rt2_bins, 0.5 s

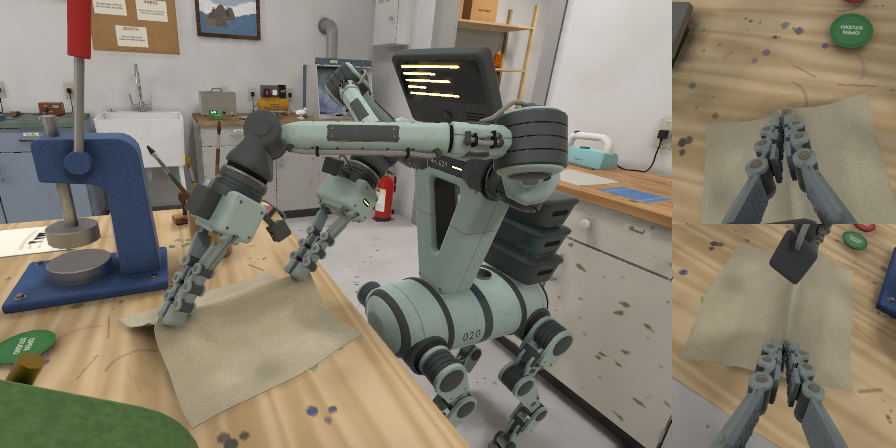R 599 276 60, 66 25 -71, 35 -94 0, 6. L 779 338 62, 54 20 -82, 35 -94 0, 3. Camera 767 791 338, -38 -86 -36, -92 39 4

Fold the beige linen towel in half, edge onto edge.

0 155 87 187 128 128 152 255 150 100 191 127 128 154 255
